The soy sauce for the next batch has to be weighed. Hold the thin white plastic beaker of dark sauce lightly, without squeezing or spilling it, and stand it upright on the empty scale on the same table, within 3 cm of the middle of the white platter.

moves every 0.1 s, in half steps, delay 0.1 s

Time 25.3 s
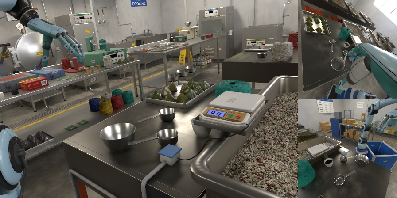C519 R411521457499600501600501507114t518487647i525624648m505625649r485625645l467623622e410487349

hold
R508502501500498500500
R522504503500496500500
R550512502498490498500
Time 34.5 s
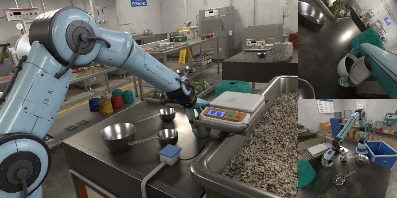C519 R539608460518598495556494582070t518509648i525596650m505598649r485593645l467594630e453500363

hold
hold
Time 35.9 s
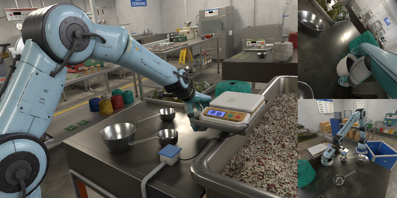C519 R537601461518598495556494582070t518509648i525596650m505598649r485593645l467594630e451498361

hold
hold
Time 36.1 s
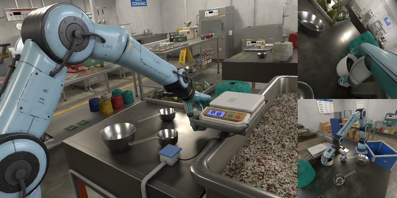C519 R537601461518598495556494582070t518509648i525596650m505598649r485593645l467594630e451498361

hold
hold
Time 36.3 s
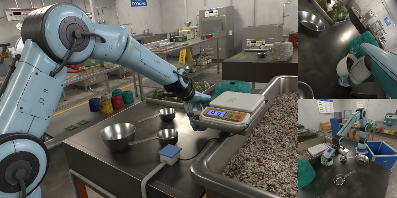C519 R537601461518598495556494582070t518509648i525596650m505598649r485593645l467594630e451498361

hold
hold
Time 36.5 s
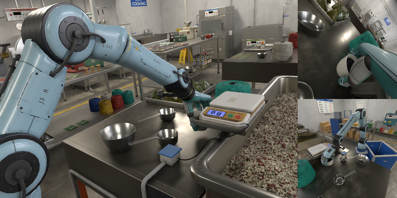C519 R537601461518598495556494582070t518509648i525596650m505598649r485593645l467594630e451498361

hold
hold
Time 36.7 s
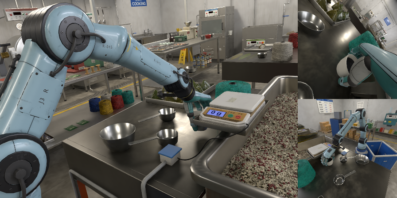C519 R537601461518598495556494582070t518509648i525596650m505598649r485593645l467594630e451498361

hold
hold
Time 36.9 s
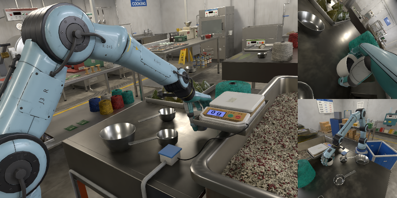C519 R537601461518598495556494582070t518509648i525596650m505598649r485593645l467594630e451498361

hold
hold
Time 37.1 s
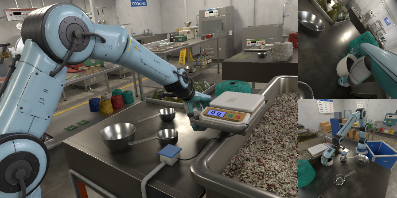C519 R537601461518598495556494582070t518509648i525596650m505598649r485593645l467594630e451498361

hold
hold
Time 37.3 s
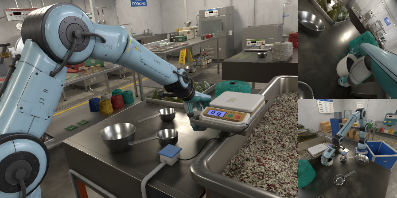C519 R537601461518598495556494582070t518509648i525596650m505598649r485593645l467594630e451498361

hold
hold
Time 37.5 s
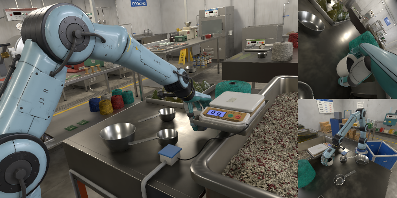C519 R537601461518598495556494582070t518509648i525596650m505598649r485593645l467594630e451498361

R498494500
R498488500498500498500
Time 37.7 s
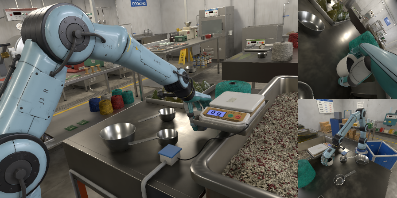C519 R537601461518598495556494582070t518509648i525596650m505598649r485593645l467594630e451498361

R496476501499500496500
R494464503499500494500
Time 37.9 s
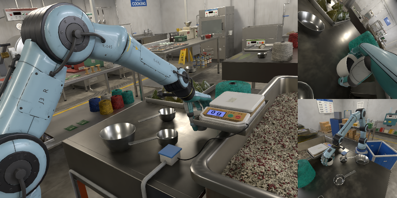C519 R537600461518598494556494583070t518509648i525596650m505598649r485593645l467594630e450498360

R491452507499500492500
R487444508499500492500
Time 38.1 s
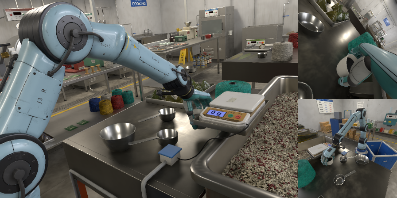C519 R537597462520598494556493583070t518509648i525596650m505598649r485593645l467594630e449497359

R485440510497500490500
R483438510497500490500
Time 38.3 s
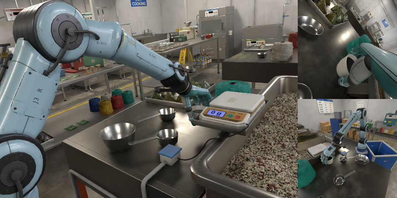C519 R536593462522597494556492583070t518509648i525596650m505598649r485593645l467594630e447496358

R482432512497500490500
R484426514499500492500
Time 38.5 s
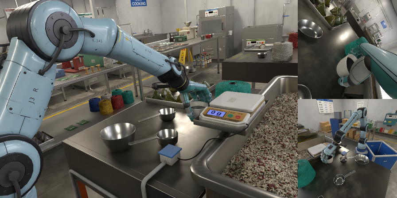C519 R534588463525597493556491583070t518509648i525596650m505598649r485593645l467594630e445495357

R486418514
R486410512
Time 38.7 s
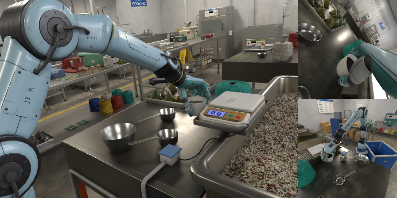C519 R533582464527596493556490583070t518509648i525596650m505598649r485593645l467594630e443495356

R491402507
R498400502
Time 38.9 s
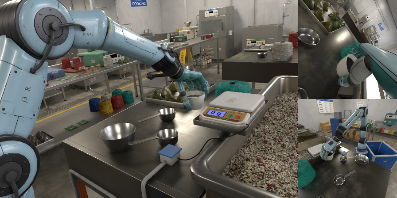C519 R532575465528596493555490583070t518509648i525596650m505598649r485593645l467594630e442493355

R511402493
R524406485
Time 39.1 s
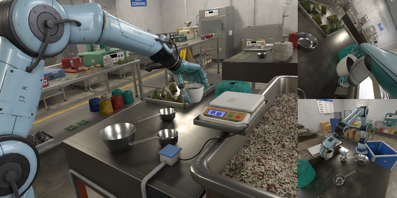C519 R532567466528596493555490583070t518509648i525596650m505598649r485593645l467594630e441492353

R542418473
R557434463
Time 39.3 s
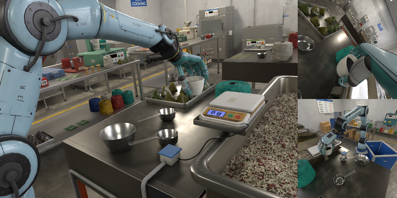C519 R534559464528596493555490583070t518509648i525596650m505598649r485593645l467594630e441492352

R569456452
R573474445
